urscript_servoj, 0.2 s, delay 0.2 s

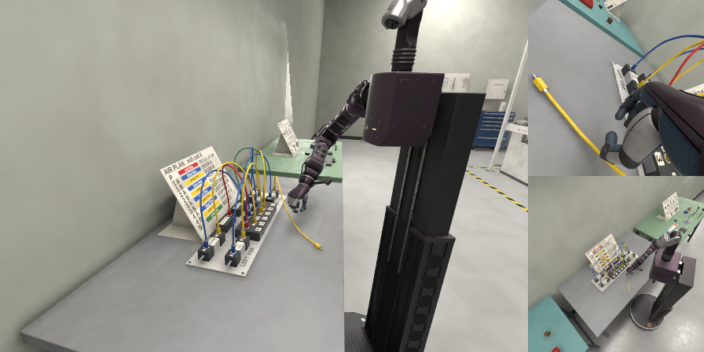R joints 18 52 -70 119 8 -34 41, 330 -70 79, 7 15 -99, 73 67 15, 10, tips 14 24 91, 15 55 92, 5 37 62, -8 33 56, -18 32 50. Torso joints 863. Base. Camera 534 862 541, -7 -95 -31, -100 6 2
servoj([0.3087, 0.9101, -1.2298, 2.0768, 0.1396, -0.5959, 0.7169])
rq_move(224)
set_thumb([0.014, 0.024, 0.091])
set_index([0.015, 0.055, 0.092])
set_middle([0.005, 0.037, 0.062])
set_ring([-0.008, 0.033, 0.056])
set_little([-0.018, 0.032, 0.050])
set_torso([0.863])
set_base([0.000, 0.000, 0.0000])

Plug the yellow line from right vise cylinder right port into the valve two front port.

servoj([0.1623, 0.6381, -1.1669, 2.0037, 0.0689, -0.8069, 0.8974])
set_thumb([0.014, 0.023, 0.091])
set_little([-0.018, 0.033, 0.049])
set_base([0.000, 0.000, -0.0001])
